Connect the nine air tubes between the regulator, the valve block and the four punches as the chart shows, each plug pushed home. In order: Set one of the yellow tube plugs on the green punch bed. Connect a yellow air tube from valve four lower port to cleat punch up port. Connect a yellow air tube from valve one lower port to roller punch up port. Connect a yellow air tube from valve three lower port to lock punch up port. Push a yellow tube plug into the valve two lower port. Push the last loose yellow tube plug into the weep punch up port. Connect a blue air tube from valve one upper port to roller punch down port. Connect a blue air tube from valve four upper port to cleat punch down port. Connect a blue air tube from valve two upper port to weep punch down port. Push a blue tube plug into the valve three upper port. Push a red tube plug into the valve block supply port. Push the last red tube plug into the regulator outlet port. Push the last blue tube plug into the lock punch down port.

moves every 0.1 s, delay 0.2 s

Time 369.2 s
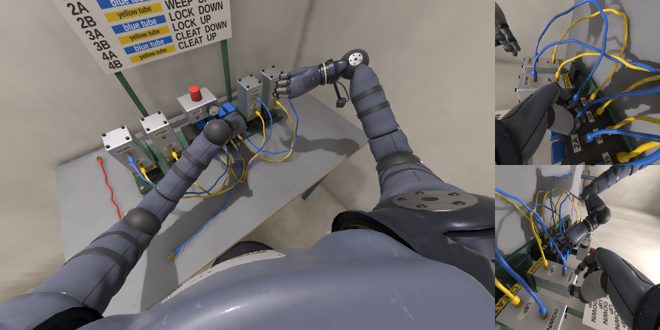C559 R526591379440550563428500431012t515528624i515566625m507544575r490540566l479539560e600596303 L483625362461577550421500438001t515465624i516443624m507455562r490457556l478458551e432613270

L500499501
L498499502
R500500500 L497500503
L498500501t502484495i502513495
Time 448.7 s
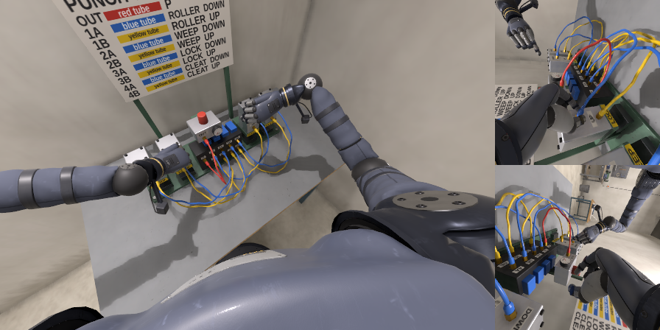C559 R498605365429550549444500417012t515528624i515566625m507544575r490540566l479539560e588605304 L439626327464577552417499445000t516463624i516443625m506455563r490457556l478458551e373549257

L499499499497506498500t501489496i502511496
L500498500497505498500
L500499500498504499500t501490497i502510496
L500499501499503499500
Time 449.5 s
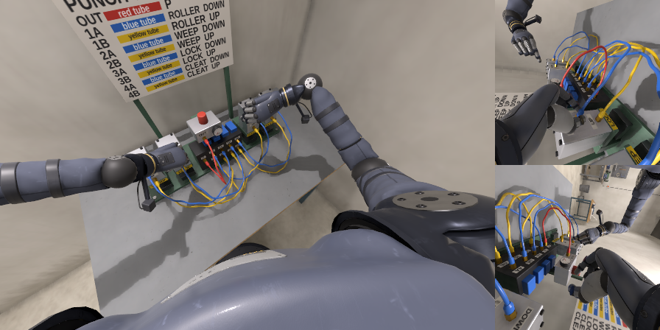C559 R498605365429550549444500417012t515528624i515566625m507544575r490540566l479539560e588605304 L439626327474582552410500455000t516463624i517443625m506455563r490457556l478458551e372544255

Lt502485495
hold
Lt501487496i501513495
L499500499499499500500t501488496
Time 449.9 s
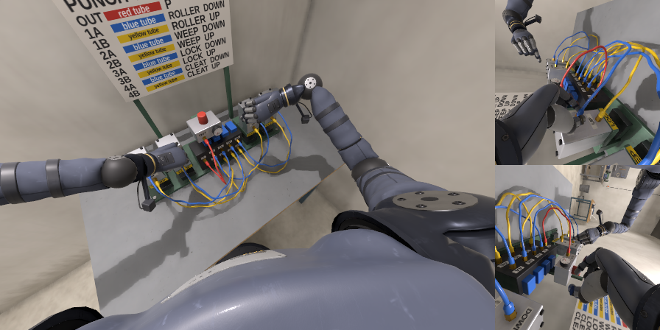C559 R498605365429550549444500417012t515528624i515566625m507544575r490540566l479539560e588605304 L439626327474582552410500455000t516463624i517443625m506455563r490457556l478458551e372544255

L499501499499497500500i501512496
L499501499499497499500t502489496i502511496
L499501499499498499500i502510496
L499501500t502491497
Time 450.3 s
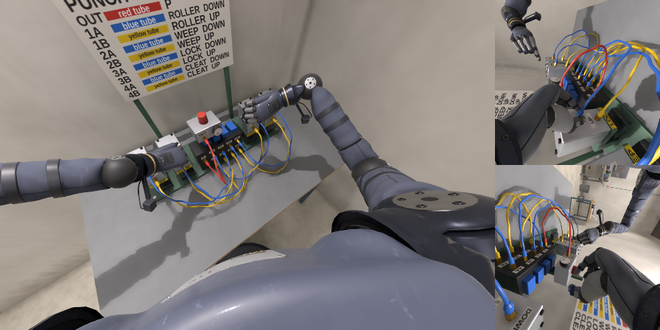C559 R498605365429550549444500417012t515528624i515566625m507544575r490540566l479539560e588605305 L439626327473582550411499454000t515463624i516443625m506455563r490457556l478458551e373544255

Lt501490497
Lt502486495i502513495
Lt502484494i502515494
L500500500t502483494i502516494
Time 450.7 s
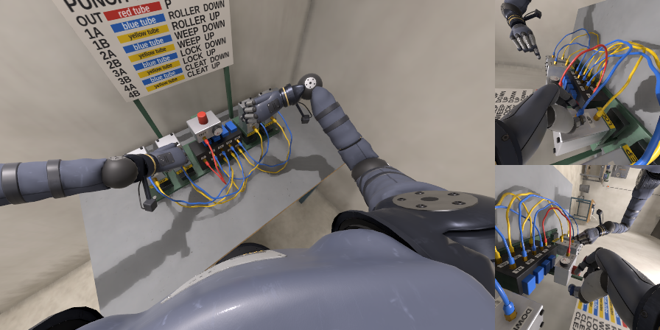C559 R498605365429550549444500417012t515528624i515566625m507544575r490540566l479539560e588605304 L438626327473583549412500452000t516463624i516443625m506455563r490457556l478458551e372544255

L499500502
L499500503
L498500503t502484494
L498499502t502486495i503515494
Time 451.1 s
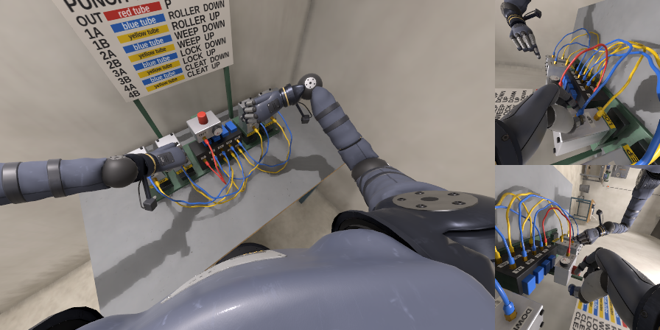C559 R498605365429550549444500417012t515528624i515566625m507544575r490540566l479539560e588605305 L438626327473583549412500452000t516463624i516443625m506455563r490457556l478458551e372544255

L498499502i502514495
L498500503t501487495i502513495
L497500504
L496500504t501488496
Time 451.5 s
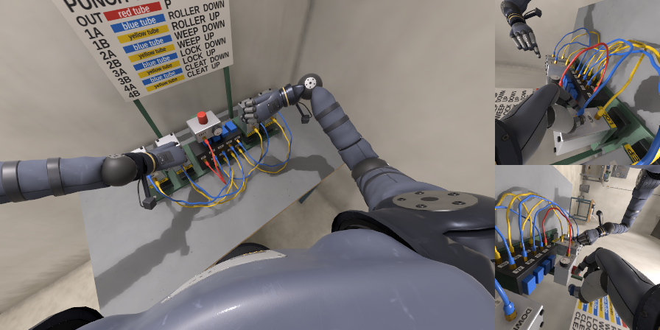C559 R498605365429550549444500417012t515528624i515566625m507544575r490540566l479539560e588605305 L438626328473583549412500452000t516463624i516443625m506455563r490457556l478458551e372544255

Lt501487496
Lt501485495i503515494
Lt500485495
hold
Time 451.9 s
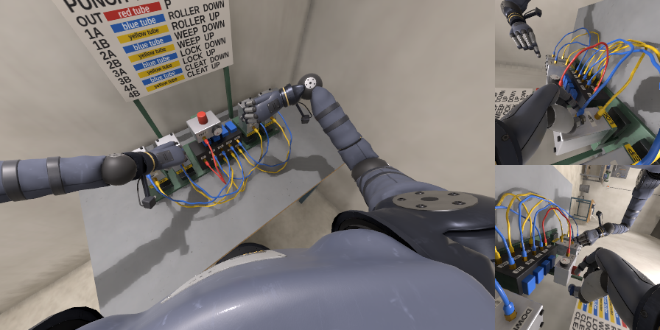C559 R498604365428550549444500417012t515528624i515566625m507544575r490540566l479539560e588605305 L437626328473583549412500452000t517463624i516443625m506455563r490457556l478458551e372543255

Lt500486495
hold
hold
L498499503
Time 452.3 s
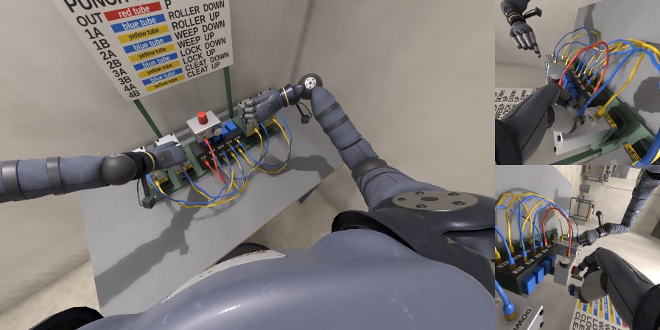C559 R498604365429550549444500417012t515528624i515566625m507544575r490540566l479539560e588605305 L437626329473583549412500452000t517463624i517443625m506455563r490457556l478458551e372543255

L498498503
L497498504
L496498505
L495499506
L495500506
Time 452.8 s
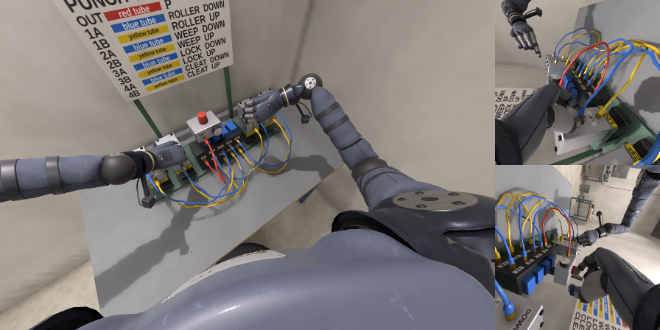C559 R498604365429550549444500417012t515528624i515566625m507544575r490540566l479539560e588605305 L437626329473583549412500452000t517463624i517443625m506455563r490457556l478458551e373543255

hold
hold
L494500507
L493500508
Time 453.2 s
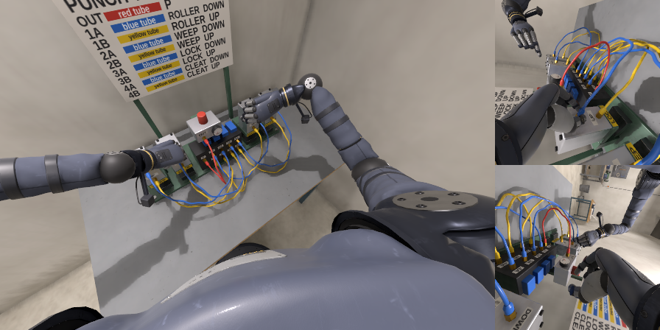C558 R498604365428550549444500417012t515528624i515566625m507544575r490540566l479539560e588605305 L437626329473583549412500452000t518463624i517443625m506455563r490457556l478458551e372542256

L493500508t497486495
L492501509
hold
hold
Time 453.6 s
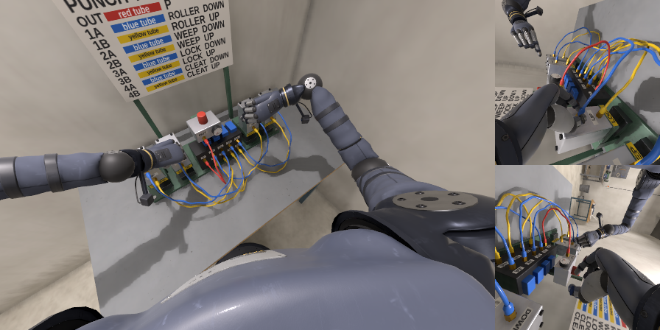C558 R498604365428550549444500417012t515528624i515566625m507544575r490540566l479539560e588605305 L436626330474583549412500453000t519463624i517443625m506455563r490457556l478458551e372542256

Lt496485495i501516494
hold
hold
L494500507t497487495
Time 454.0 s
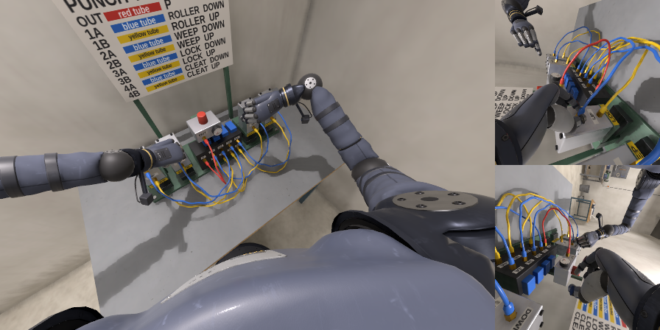C558 R498604365428550549444500417012t515528624i515566625m507544575r490540566l479539560e588605305 L436626330474583549412500453000t518462624i517443625m506455563r490457556l478458551e372542256

L493500508t496489496i503515494
Lt496490496i503514495
L493501509t495491496i502513495
hold
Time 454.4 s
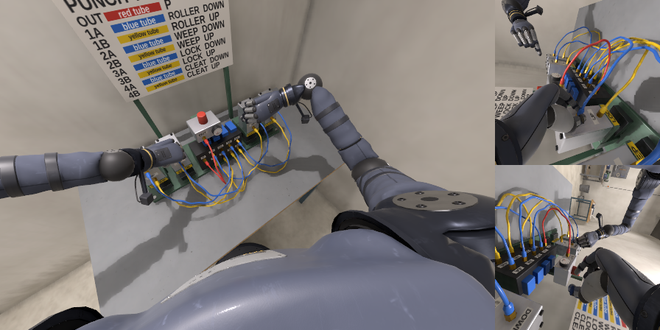C558 R498604365428550549444500417012t515528624i515566625m507544575r490540566l479539560e588605305 L436626331474583549412500453000t518462624i516442625m506455563r490457556l478458551e372542256

L493501508t494489496i501515494
Lt495484494i503519492
Lt496481493i504521491
Li504522491
L494500506t495481493
L495501505t495482493i504521491
L496501504t494485494i503520492
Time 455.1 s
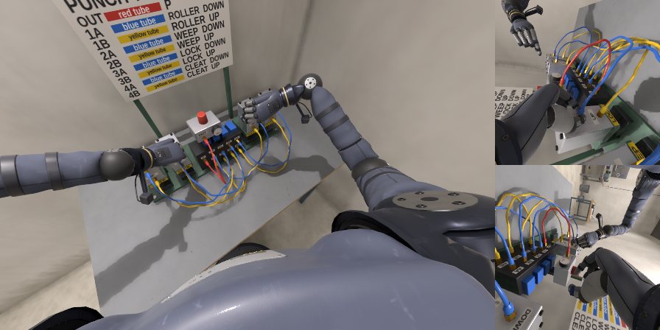C558 R498604365428550549444500417012t515528624i515566625m507544575r490540566l479539560e587605305 L436626331474583549412500453000t518462624i516443625m506455563r490457556l478458551e372542257

L497500503t494487495i503517493
L499501502t494489496i503516494
L501501500t494490496i501514494
L502501499t494491497i502513495
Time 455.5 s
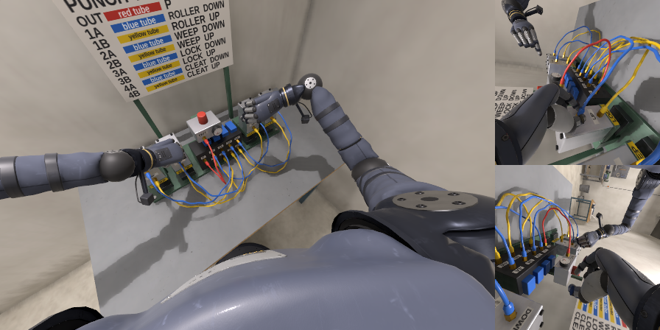C559 R498604365428550549444500417012t515528624i515566625m507544575r490540566l479539560e588605305 L436626330473583549412500452000t517462624i517442625m506455563r490457556l478458551e373542256

L502501497
L503501496
L503500496t497489496e502498502
hold
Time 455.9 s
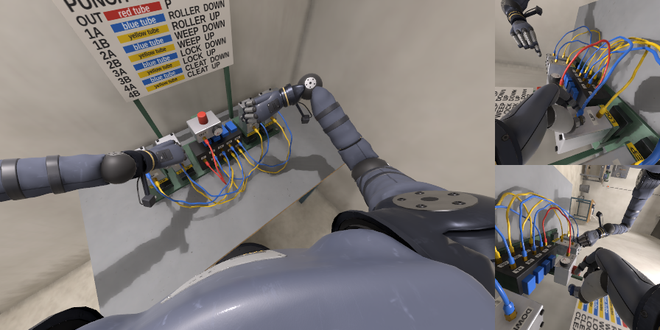C559 R498605365429550549444500417012t515528624i515566625m507544575r490540566l479539560e588605304 L437626329473583549412500452000t514464624i516443625m506455563r490457556l478458551e373543255

Lt501489497i502512496
hold
Li502511496
Lt501491497i502510496
L501499500t501492498i501509497
L500500501t501493498i501507498
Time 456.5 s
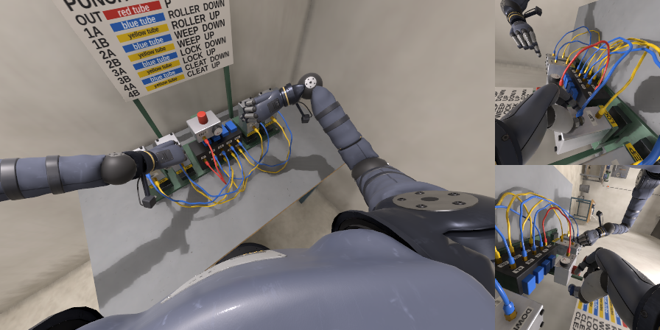C559 R498604365429550549444500417012t515528624i515566625m507544575r490540566l479539560e588605304 L437626329473583549412500452000t512464625i516443625m506455563r490457556l478458551e373542255

L500500501t501492497i501508497
hold
Lt501492498
Lt502489497i502510497
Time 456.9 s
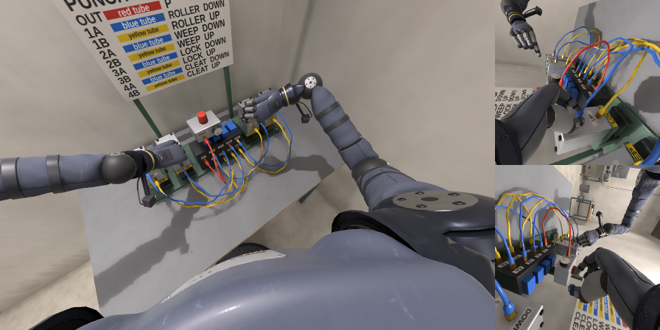C559 R498604365429550549444500417012t515528624i515566625m507544575r490540566l479539560e588605305 L437626329473583549412500452001t513465624i516443625m506455563r490457556l478458551e373542256

Li501509497
Lt500496499i500503499
Lt500501500i500499500
Lt500503500i500498500
Lt500504500i500497500
Lt499504500i499496500
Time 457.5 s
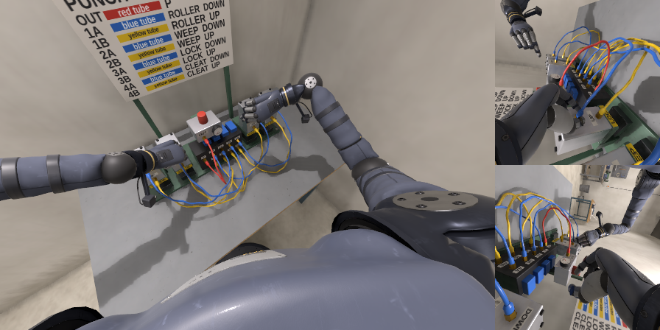C559 R498604365429550549444500417012t515528624i515566625m507544575r490540566l479539560e588605305 L437626329473583549412500452003t514466625i516441625m506455563r490457556l478458551e373542256

Lt500505500i499494500m500501505r500502504l500501504
Lt501504500m500501504r500501503l500501503
Lm500501507r500502506l500502505
Lt501501500r500501504l500500503
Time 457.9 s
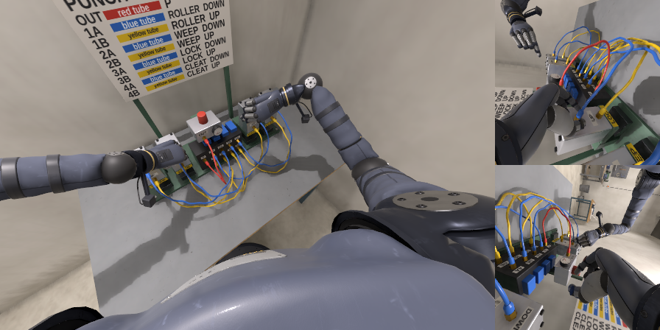C559 R498604365429550549444500417012t515528624i515566625m507544575r490540566l479539560e588605305 L437626329473583549412500452010t513471625i515436625m506456565r490458558l478459553e373542256

Li500499500m500499504r500500504l500500503
Lt501500500m500499503r500500502
Lm500500502r500500502l500500502
Lm500500502r500500502
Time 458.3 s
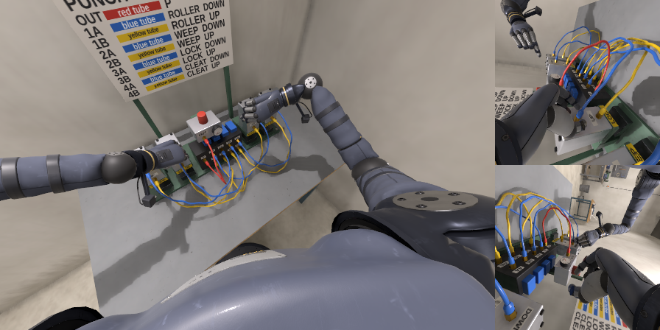C559 R498604365429550549444500417012t515528624i515566625m507544575r490540566l479539560e588605305 L437626329473583549412500452012t514473625i515434625m506456570r490459563l478460556e373542256

Lm500500502r500501502l501501502
hold
Le497510496
Le493520490
Le493525488
Re500501501 Le494526488
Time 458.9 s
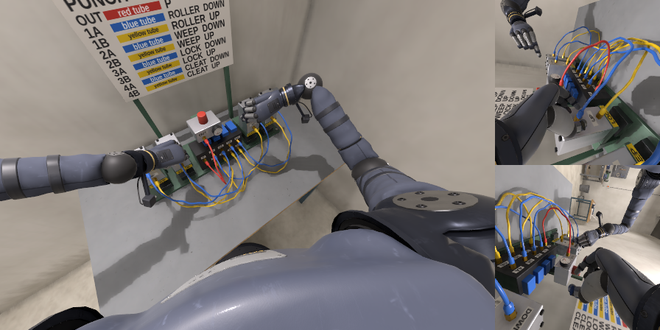C559 R498605365429550549444500417012t515528624i515566625m507544575r490540566l479539560e588605304 L437626329473583549412500452013t515472624i515433625m507456574r490460566l479461559e372544255

Le495525488
Le497526489
Le498526489
Le499526489
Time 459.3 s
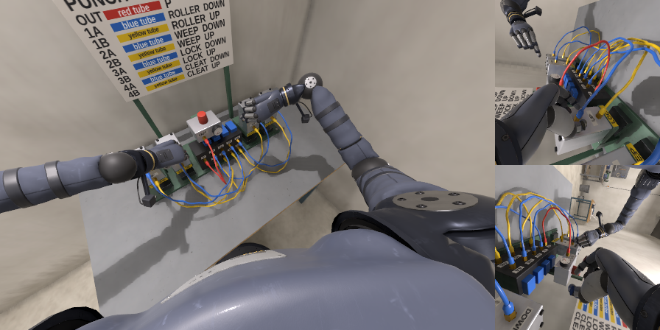C559 R498604365429550549444500417012t515528624i515566625m507544575r490540566l479539560e588604305 L437625329473583549412500452013t515473624i515433625m507456574r490460566l479461559e370554250

L500500500e501527489
Le502527490
Le503527490
Le504527490
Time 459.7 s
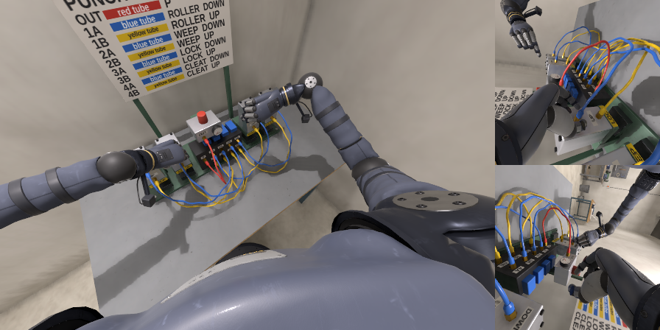C559 R498604365429550549444500417012t515528624i515566625m507544575r490540566l479539560e588605305 L437626329473583549412500452013t515473624i515433625m507456574r490460566l479461559e369566245

Le506526490
L500500500e507528491
Le509528491
Le511529491
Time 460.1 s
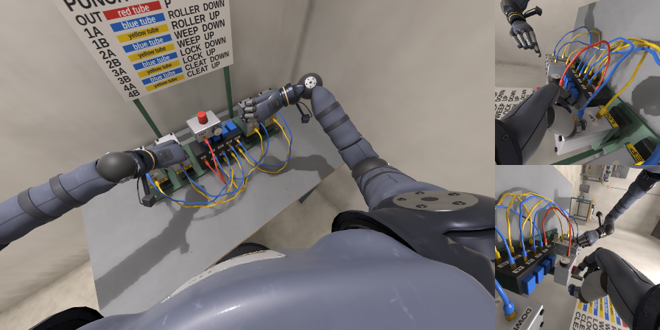C559 R498604365429550549444500417012t515528624i515566625m507544575r490540566l479539560e588605305 L437626329473583549412500452013t515473624i515433625m507456574r490460566l479461559e371578241

Le513529491
Le515531491
Le518531492
Le520531492
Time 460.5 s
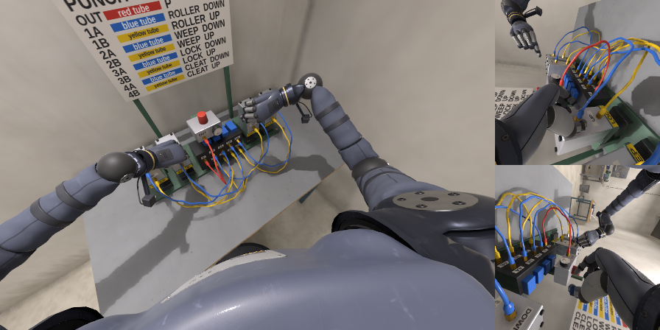C559 R498604365429550549444500417012t515528624i515566625m507544575r490540566l479539560e588605305 L437626329473583549412500452013t515473624i515433625m507456574r490460566l479461559e376590237

Le523532493
Le527532494
Le531532495
Lt500505500i500496500e531529496
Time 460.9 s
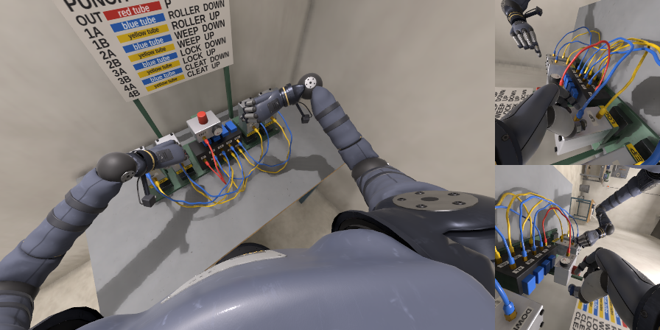C559 R498604365429550549444500417012t515528624i515566625m507544575r490540566l479539560e588605305 L437626329473583549412500452013t515473624i515433625m507456574r490460566l479461559e384604233

L502496497t500513500i500488500e520517498
L503491494t500520500i500480500e506505500
L503488492501500501500t500525500i500475500
L504486491502502501500t500525499i500478500
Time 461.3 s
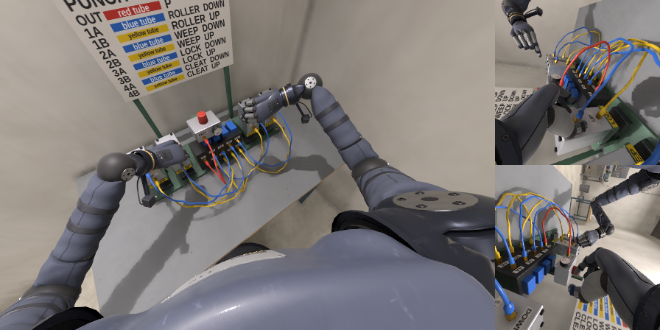C559 R498604365429550549444500417012t515528624i515566625m507544575r490540566l479539560e588605305 L438625329473583549412500452020t515478625i515429625m507456574r490460566l479461559e396615231

L503487490504505501500t500520498i500482498
L502489489505508502500
L501490489506509502500
L500490489506509502500
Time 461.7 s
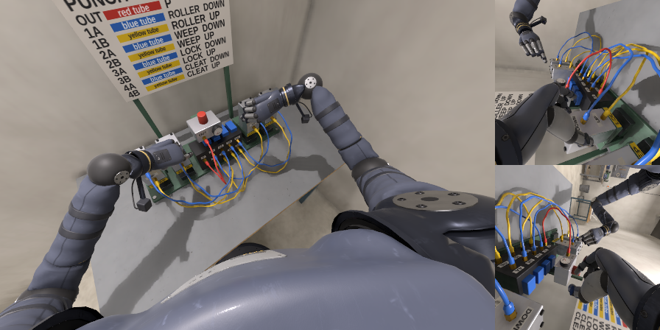C559 R498604365429550549444500417012t515528624i515566625m507544575r490540566l479539560e588605305 L439620326473581552411500454061t515505624i515401626m507456574r490460566l479461559e394614230

L500491489506508502500
L500492488506508502500
L499492488506509502500
L498493488506509502500
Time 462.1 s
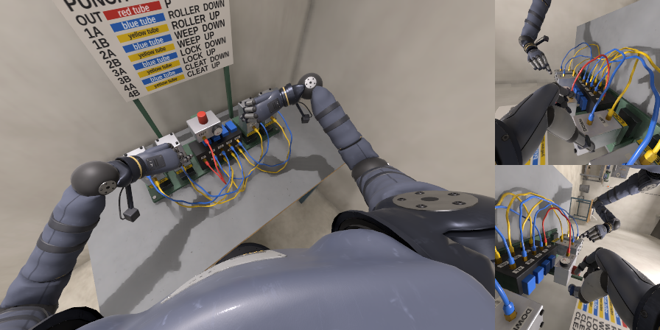C559 R498604365429550549444500417012t515528624i515566625m507544575r490540566l479539560e588605305 L440615321479575563405501467071t515512623i515397625m507456574r490460566l479461559e389611224

L498493488506509501500
L497492488506509501500
L497492487506509500500
L496493487506510500500
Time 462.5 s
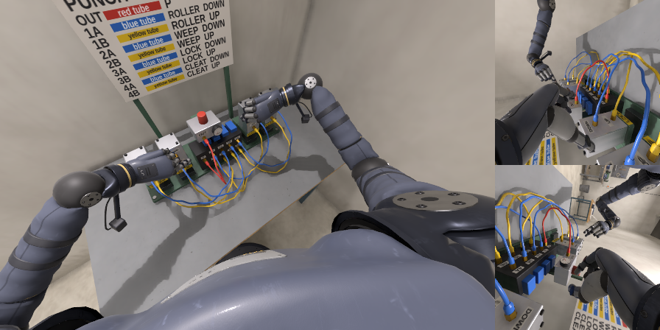C559 R498604365428550549444500417012t515528624i515566625m507544575r490540566l479539560e588605305 L439611316486568572402500481071t515512623i515397625m507456574r490460566l479461559e384605216

L496494487506510500500e490481479
L496494487506509500500
L496493487506509500500
L496493487506509500500
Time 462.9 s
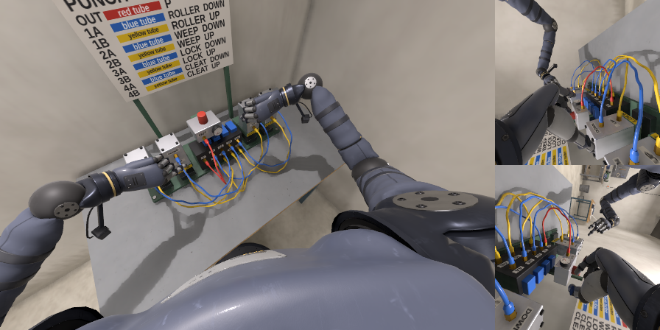C559 R498604365428550549444500417012t515528624i515566625m507544575r490540566l479539560e588605305 L438608310497561579400501495071t515512623i515397625m507456574r490460566l479461559e378597207

L497494488505509500500
L498495489504508500500
L498496492504506500500
L498497495503504500500
